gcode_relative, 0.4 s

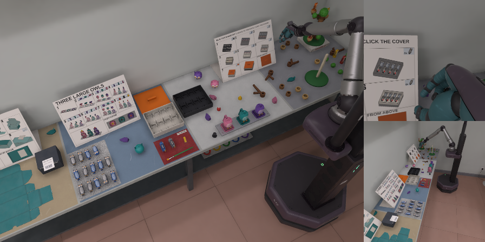R 719 -104 209, 26 40 -88, 86 -51 2, 8, tips 15 31 124, 15 63 126, 6 44 74, -10 40 66, -21 39 59. Base. Camera -463 1087 1526, 54 -21 -81, -42 -90 -5

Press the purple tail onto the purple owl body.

G91 G1 X71.0 Y-43.4 Z-38.4 A-7.2 B5.5 C5.6 S7.9
